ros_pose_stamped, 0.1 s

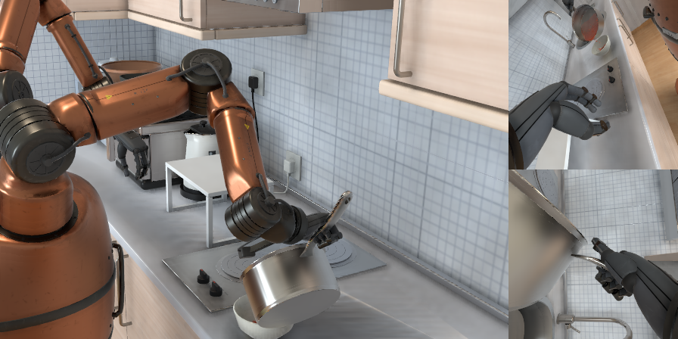R 491 -421 245, 55 -30 -77, 76 58 31, 0, tips 54 80 67, 19 34 54, 4 35 51, -10 35 46. L 335 220 227, 0 0 -100, -51 86 0, 24, tips 13 -21 104, 20 -58 105, 5 -57 105, -8 -34 55. Camera -174 -1294 776, 47 82 -32, 87 -49 1
right_pose: {position: {x: 0.4910, y: -0.4213, z: 0.2451}, orientation: {x: 0.461, y: 0.822, z: 0.003, w: 0.335}}
right_gripper: {position: 0.0000}
right_thumb: {thumb_x: 0.0544, thumb_y: 0.0803, thumb_z: 0.0668}
right_index: {index_x: 0.0185, index_y: 0.0345, index_z: 0.0537}
right_middle: {middle_x: 0.0039, middle_y: 0.0350, middle_z: 0.0505}
right_ring: {ring_x: -0.0103, ring_y: 0.0346, ring_z: 0.0457}
left_pose: {position: {x: 0.3349, y: 0.2196, z: 0.2274}, orientation: {x: -0.262, y: 0.965, z: 0.002, w: 0.002}}
left_gripper: {position: 0.0242}
left_thumb: {thumb_x: 0.0130, thumb_y: -0.0208, thumb_z: 0.1043}
left_index: {index_x: 0.0201, index_y: -0.0580, index_z: 0.1053}
left_middle: {middle_x: 0.0054, middle_y: -0.0573, middle_z: 0.1054}
left_ring: {ring_x: -0.0084, ring_y: -0.0341, ring_z: 0.0550}

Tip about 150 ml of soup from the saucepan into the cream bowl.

right_pose: {position: {x: 0.4898, y: -0.4203, z: 0.2475}, orientation: {x: 0.464, y: 0.823, z: 0.008, w: 0.327}}
right_thumb: {thumb_x: 0.0536, thumb_y: 0.0802, thumb_z: 0.0669}
right_index: {index_x: 0.0189, index_y: 0.0370, index_z: 0.0496}
right_middle: {middle_x: 0.0047, middle_y: 0.0375, middle_z: 0.0479}
right_ring: {ring_x: -0.0104, ring_y: 0.0360, ring_z: 0.0435}
left_pose: {position: {x: 0.3344, y: 0.2201, z: 0.2275}, orientation: {x: -0.262, y: 0.965, z: 0.001, w: 0.002}}
left_gripper: {position: 0.0241}
left_thumb: {thumb_x: 0.0130, thumb_y: -0.0205, thumb_z: 0.1045}
left_index: {index_x: 0.0201, index_y: -0.0586, index_z: 0.1053}
left_middle: {middle_x: 0.0054, middle_y: -0.0572, middle_z: 0.1054}
left_ring: {ring_x: -0.0084, ring_y: -0.0338, ring_z: 0.0542}
